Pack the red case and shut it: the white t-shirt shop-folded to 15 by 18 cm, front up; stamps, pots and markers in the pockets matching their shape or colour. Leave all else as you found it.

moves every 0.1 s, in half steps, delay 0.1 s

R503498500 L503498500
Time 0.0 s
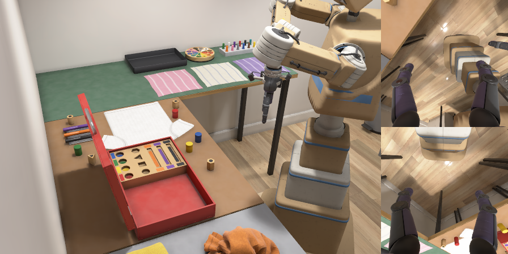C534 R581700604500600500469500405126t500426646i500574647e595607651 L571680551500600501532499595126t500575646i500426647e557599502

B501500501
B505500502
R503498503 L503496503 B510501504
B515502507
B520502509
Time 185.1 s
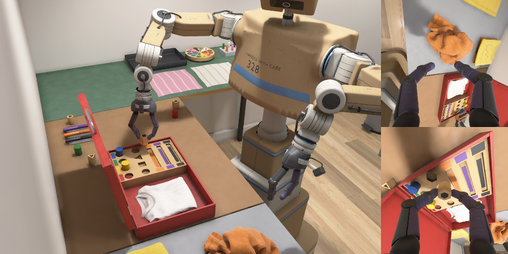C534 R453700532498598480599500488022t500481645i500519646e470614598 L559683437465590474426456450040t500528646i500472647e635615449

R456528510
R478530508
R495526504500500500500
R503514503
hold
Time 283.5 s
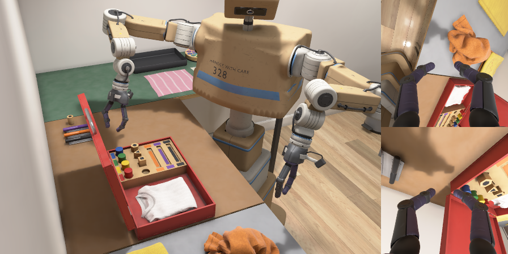C534 R422700550480592466585499447037t500473646i500526647e420621621 L566693452473590465443456431040t500528646i500472647e636632483

R440502566503520500500e500506557
R438500563501522502500
R438500557500522500500
R436502557502522499500
R433502557503520500500
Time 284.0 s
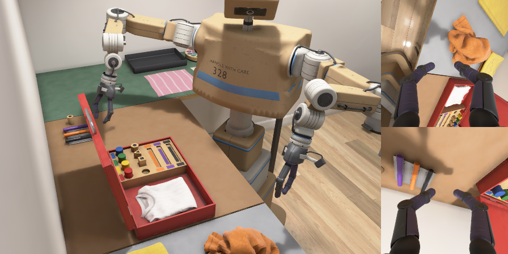C534 R406701566475592471573499432037t500473646i500526647e420624637 L566692452473590465443456431040t500528646i500472647e636633483

R431500558501520502500
R432498560501520502500
R434498556501518502500
R432498552501516502500
R429500552500514500500
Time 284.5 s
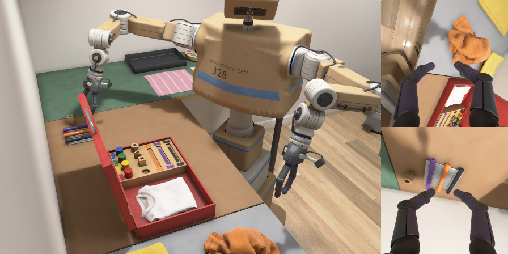C534 R387702581471593477561499421037t500473646i500526647e421629648 L566692452473590465443456431040t500528646i500472647e636633483

R429500552500512500500
R427504553501512502500
R433510554501514502500
R448522544501514502500
R470540529e499504493
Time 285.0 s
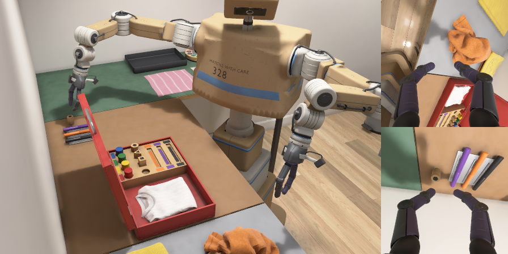C534 R369704594469593480551499414037t500473646i500526647e422631651 L566692452473590465443456431040t500528646i500472647e636633483

R487546516500504503500e498504494
R495540509500504503500
R499526506
hold
hold
